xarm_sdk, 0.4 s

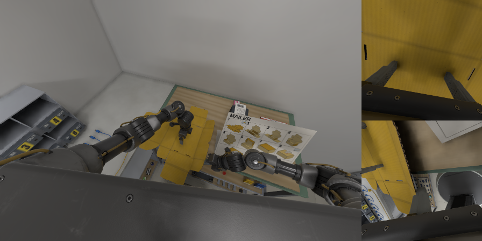R 332 -114 44, 14 55 -82, -21 -80 -57, 0. L 505 27 24, 0 0 -100, 97 -26 0, 109. Base. Head 7 56. Camera 119 8 788, 56 7 -83, 12 -99 0
right.set_servo_cartesian([332.0, -113.5, 43.6, -145.6, 0.2, -14.7])
right.set_gripper_position(0)
left.set_servo_cartesian([505.5, 27.1, 23.8, 179.9, -0.1, 75.1])
left.set_gripper_position(841)
base.move(0.0, 0.0, 0.0)
head.move(6.9, 56.0)

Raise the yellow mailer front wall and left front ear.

right.set_servo_cartesian([334.7, -108.5, 50.7, -145.6, 0.2, -15.2])
right.set_gripper_position(2)
left.set_servo_cartesian([502.3, 28.7, 14.8, 179.9, -0.1, 74.7])
left.set_gripper_position(850)
base.move(-0.1, 0.0, 0.0)
head.move(6.8, 55.9)
